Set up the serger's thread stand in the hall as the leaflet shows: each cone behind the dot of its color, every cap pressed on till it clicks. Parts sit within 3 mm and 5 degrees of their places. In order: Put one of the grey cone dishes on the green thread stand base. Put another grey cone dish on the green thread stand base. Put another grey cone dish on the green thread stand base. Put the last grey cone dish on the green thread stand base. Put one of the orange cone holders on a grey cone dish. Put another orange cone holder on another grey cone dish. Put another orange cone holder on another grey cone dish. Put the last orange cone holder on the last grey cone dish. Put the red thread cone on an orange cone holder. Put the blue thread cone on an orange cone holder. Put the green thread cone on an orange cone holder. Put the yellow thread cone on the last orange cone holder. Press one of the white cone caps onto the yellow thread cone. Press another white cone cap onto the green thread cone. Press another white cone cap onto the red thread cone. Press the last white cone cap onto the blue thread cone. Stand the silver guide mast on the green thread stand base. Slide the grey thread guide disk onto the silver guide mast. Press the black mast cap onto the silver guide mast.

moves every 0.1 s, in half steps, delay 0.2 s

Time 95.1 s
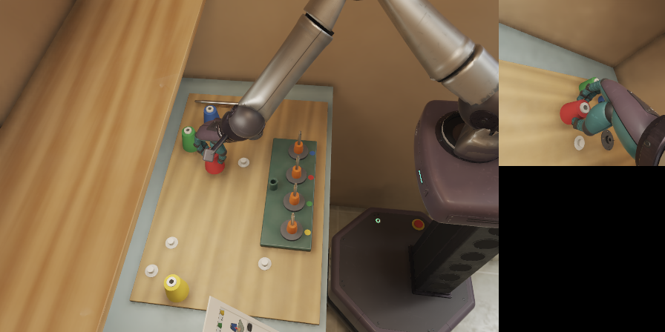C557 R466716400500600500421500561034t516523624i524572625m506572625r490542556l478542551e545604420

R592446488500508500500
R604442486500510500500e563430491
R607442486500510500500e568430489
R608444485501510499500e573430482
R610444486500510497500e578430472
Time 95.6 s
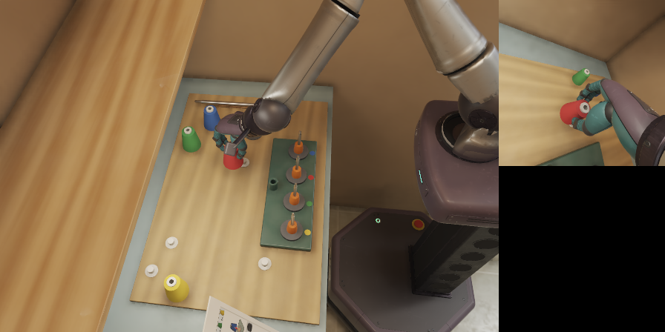C557 R485705397499600500425499566034t516523624i524572625m506572625r490542556l478542551e557589418

R611444485500510497500e583430467
R608446485499510499500
R601456486500508500500
R588468487500508500500
R570486490500506497500
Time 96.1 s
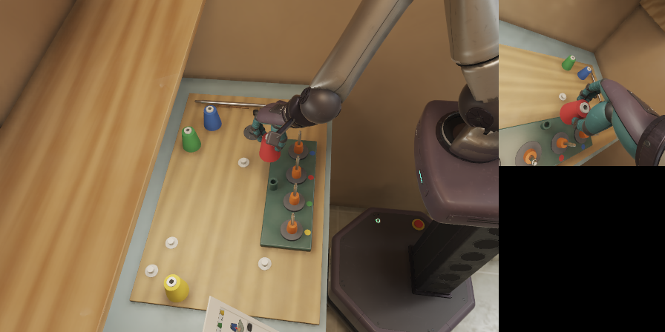C557 R507694394499600500429499571034t516523624i524572625m506572625r490542556l478542551e576574410

R551502494500504497500
R530508497
R514506498500502500500
R506500500
hold
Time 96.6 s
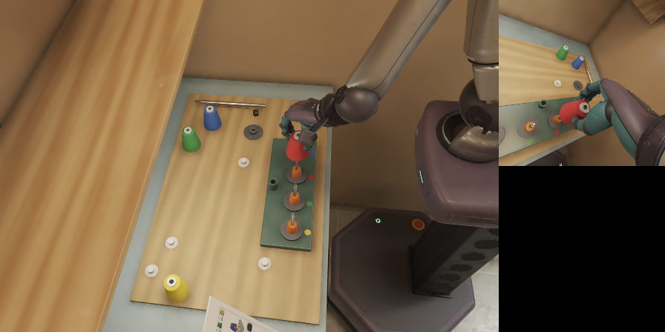C557 R519692392500600500432500573034t516523624i524572625m506572625r490542556l478542551e582570405

hold
R501520501
R501542501
R501566501
R500576500e412560546
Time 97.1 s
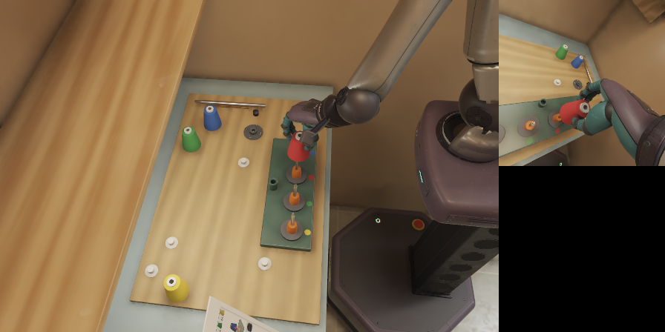C557 R520694392500600500432500574034t516523624i524572625m506572625r490542556l478542551e578572408

R503572500
R503558500
R503544500
R503538500
R503534500
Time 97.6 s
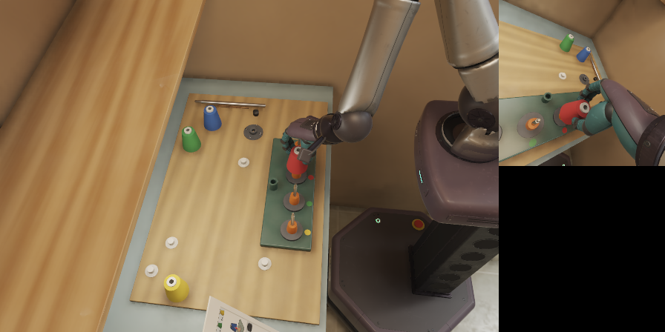C557 R519709392500600500432500574034t516523624i524572625m506572625r490542556l478542551e561584415

R503530500
R503520500
hold
hold
hold
